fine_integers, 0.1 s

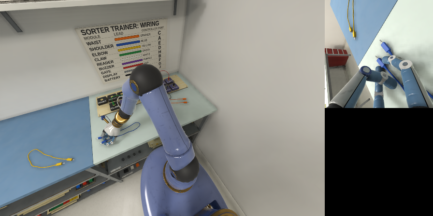R 407 320 19, -5 73 -68, 5 -68 -74, 26, tips 0 28 102, 15 9 146, -15 9 146. Base. Camera 9 117 654, 57 -28 -77, -44 -90 0
40679,31982,1894,-23133,-827,380,2592,0,2822,10225,1514,852,14638,-1495,866,14636,0,0,0

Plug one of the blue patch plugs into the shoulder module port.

40762,31990,1431,-23132,-809,343,2600,0,2846,10188,1510,855,14642,-1491,870,14642,-4,-19,0
